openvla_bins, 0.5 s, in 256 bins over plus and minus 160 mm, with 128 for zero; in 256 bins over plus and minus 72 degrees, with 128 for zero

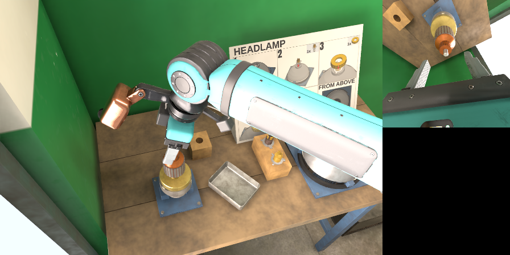R -46 35 687, -26 57 78, -7 80 -60, 74. Camera 813, -1 -61 -80

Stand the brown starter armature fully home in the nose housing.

150 114 108 128 128 128 171
